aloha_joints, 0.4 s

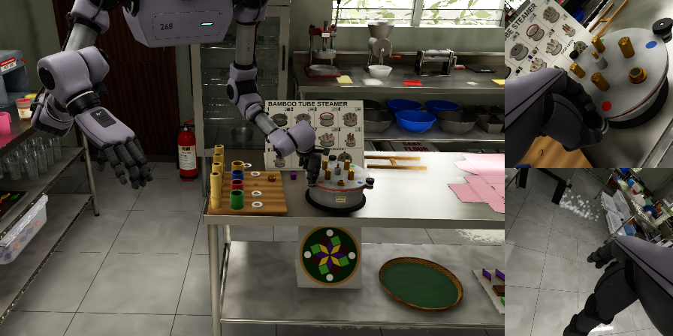R joints 11 30 122 48 -92 -12, 481 -310 414, 0 0 -100, 82 57 0, 96, tips 15 -12 123, 26 105 124, 5 106 125, -16 106 122, -40 102 103. L joints -18 2 94 -27 -99 129, 209 378 120, 0 -1 -100, 61 -79 0, 26, tips 15 -26 125, 22 -68 125, 5 -66 125, -11 -40 66, -27 -38 59. Torso joints 706. Base. Camera 1321 -464 806, -79 43 -43, 48 88 0
[-0.315, 0.026, 1.635, -0.471, -1.730, 2.247, 0.27, 0.015, -0.026, 0.125, 0.022, -0.068, 0.125, 0.005, -0.066, 0.125, -0.011, -0.040, 0.066, -0.027, -0.038, 0.059, 0.200, 0.528, 2.132, 0.837, -1.608, -0.202, 1.00, 0.015, -0.012, 0.123, 0.026, 0.105, 0.124, 0.005, 0.106, 0.125, -0.016, 0.106, 0.122, -0.040, 0.102, 0.103, 0.706, 0.000, 0.000, 0.000]

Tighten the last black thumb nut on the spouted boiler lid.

[-0.575, 0.036, 1.752, -0.676, -1.111, 1.621, 0.08, 0.016, -0.047, 0.118, 0.021, -0.058, 0.123, 0.005, -0.059, 0.122, -0.011, -0.040, 0.062, -0.027, -0.038, 0.056, 0.200, 0.526, 2.132, 0.835, -1.609, -0.202, 1.00, 0.015, -0.012, 0.123, 0.026, 0.105, 0.124, 0.005, 0.106, 0.125, -0.016, 0.106, 0.122, -0.040, 0.102, 0.103, 0.706, 0.000, 0.000, 0.000]
